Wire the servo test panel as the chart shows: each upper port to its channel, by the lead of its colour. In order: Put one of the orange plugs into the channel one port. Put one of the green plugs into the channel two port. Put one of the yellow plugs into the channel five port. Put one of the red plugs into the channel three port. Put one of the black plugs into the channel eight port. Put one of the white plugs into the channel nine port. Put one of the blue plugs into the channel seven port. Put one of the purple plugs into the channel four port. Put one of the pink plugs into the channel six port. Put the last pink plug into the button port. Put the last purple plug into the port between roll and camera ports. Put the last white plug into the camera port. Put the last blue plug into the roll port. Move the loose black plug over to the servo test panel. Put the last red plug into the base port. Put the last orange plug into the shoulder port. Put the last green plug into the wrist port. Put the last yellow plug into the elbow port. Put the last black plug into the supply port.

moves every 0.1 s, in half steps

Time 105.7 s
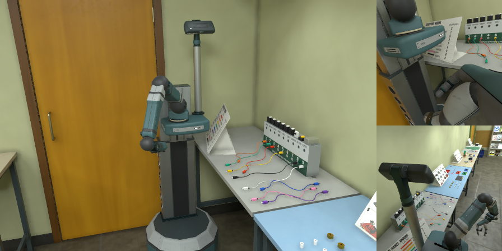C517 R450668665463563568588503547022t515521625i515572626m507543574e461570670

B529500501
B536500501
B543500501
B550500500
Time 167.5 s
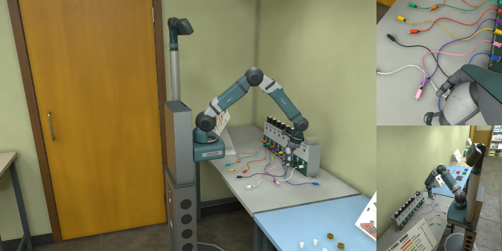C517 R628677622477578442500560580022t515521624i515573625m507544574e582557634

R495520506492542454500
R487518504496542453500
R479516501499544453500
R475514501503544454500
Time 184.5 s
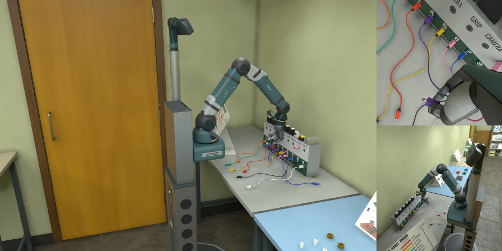C517 R615663665430570484568571515000t516536623i516556624m507545563e569546650

R515498514496560487500
R517498515498560486500
R517498515498560486500
R517498515500560487500
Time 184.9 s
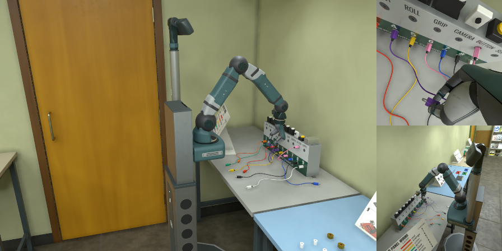C517 R619663670437577513574564480000t516536623i516556624m507545563e566544649

R517500515502560487500
R517500515504560488500
R519500516504560488500
R521502517505560489500
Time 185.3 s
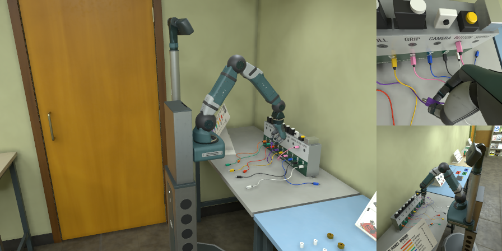C517 R623663674457581540563558449000t516536623i516556624m507545563e563543649

R521504515507560490500
R523504516508562488500
R527504518510560489500
R530504520512560490500
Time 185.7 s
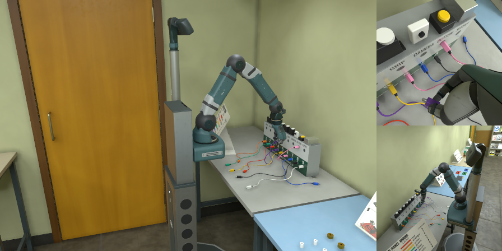C517 R630664679486580558539558429000t516536623i516556624m507545563e563543650

R535506520513558491500
R532506516511546492500
R530506512510534494500
R528504512505518498500
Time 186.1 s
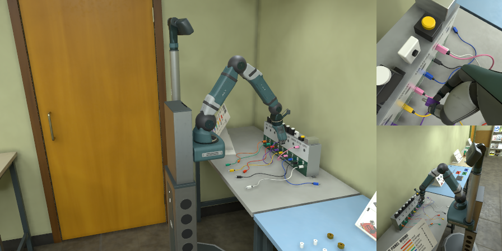C517 R638665683513575565516563424000t516536623i516556624m507545563e565544652

R525502508
R516502504
R504500500501500498500
hold
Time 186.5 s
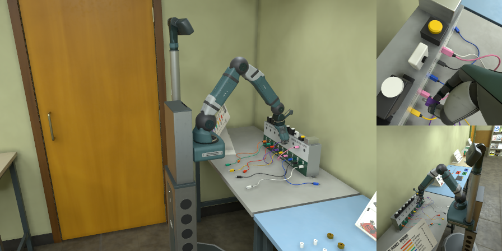C517 R642665684514575565514564424000t516536623i516556624m507545563e567546653

hold
R505498503501502498500
R512496504502504496500
R512498504
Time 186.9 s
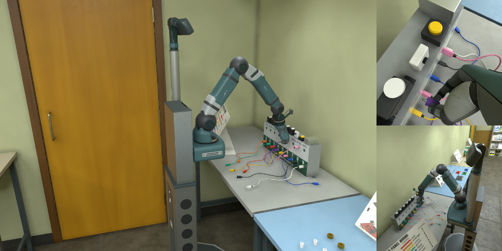C517 R643665684516574566514564424000t516536623i516556624m507545563e567546653

R510500503
R510500503
R511498505
R511498505t504532484i507467480
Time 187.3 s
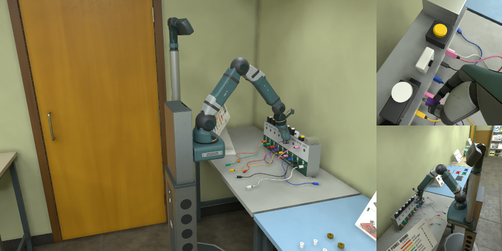C517 R645665685517574566514564424000t516537623i516556624m507545563e568547653

R513498506
R512498508
R513496509
R513496509501500498500
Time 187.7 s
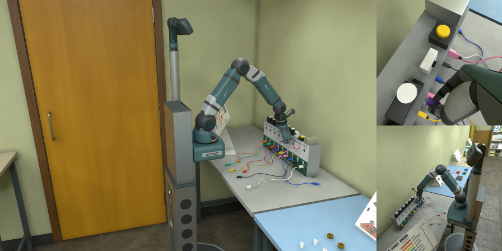C517 R646665686516574565513564424000t516537623i516557624m507545563e569547654

R513496509
R513496511
R513494511
R513496509
